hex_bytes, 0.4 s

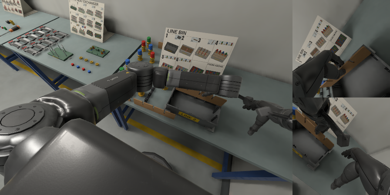R 419 445 194, 0 100 0, 33 0 95, 96, tips 15 -12 123, 21 106 124, 4 106 125, -13 107 122, -28 104 102. L 304 495 360, -18 97 13, -50 3 -87, 0, tips 16 -39 125, 24 -55 125, 7 -54 125, -10 -42 59, -22 -40 54. Base. Head 28 56. Camera 1475, 0 83 56, 100 0 0

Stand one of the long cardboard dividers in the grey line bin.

80080080080080080000080080080080080080080080080080080080080080080082E8038EB7F67F67F7FFF800800800800800800800800800800800800800800800800800800800800
